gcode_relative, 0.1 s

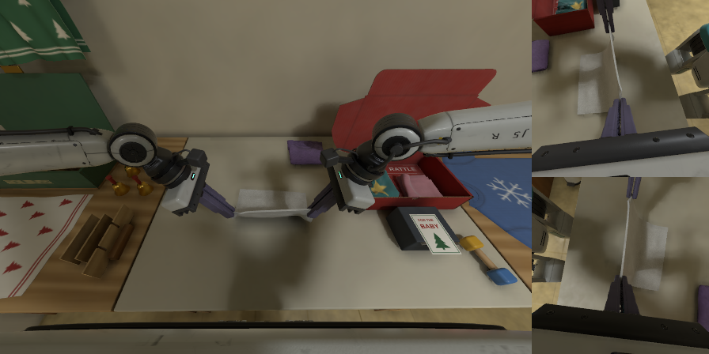R 380 -125 130, 0 32 -95, 100 -1 0, 3. L 381 99 129, -1 -47 -88, -100 1 0, 3. Base. Head 0 50. Camera 147 0 551, 64 0 -77, 0 -100 0

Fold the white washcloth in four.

T1 G91 G1 X-7.4 Y0.1 Z-7.6 A0.0 B0.0 C0.0 S0.8
T2 G91 G1 X-7.9 Y0.0 Z-7.4 A0.0 B0.0 C0.0 S0.0
